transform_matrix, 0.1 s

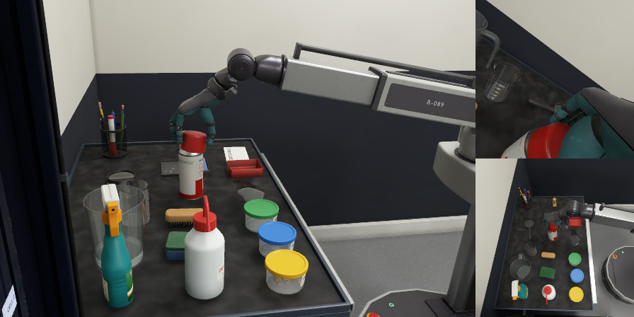R 851 -94 166, 4 -1 -100, 97 -23 5, 68, tips 15 3 122, 21 78 123, 4 93 123, -13 94 119, -28 94 102. Camera 935 990 565, -17 -91 -38, -98 18 3
matrix: 0.228 0.973 0.044 0.851 0.974 -0.228 -0.011 -0.094 -0.001 0.045 -0.999 0.166; gripper: 0.068; thumb: 0.015 0.003 0.122; index: 0.021 0.078 0.123; middle: 0.004 0.093 0.123; ring: -0.013 0.094 0.119; little: -0.028 0.094 0.102

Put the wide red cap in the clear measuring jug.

matrix: 0.228 0.973 0.044 0.850 0.974 -0.228 -0.011 -0.094 -0.001 0.045 -0.999 0.166; gripper: 0.064; thumb: 0.015 0.007 0.122; index: 0.021 0.082 0.123; middle: 0.004 0.089 0.123; ring: -0.013 0.088 0.119; little: -0.028 0.092 0.103
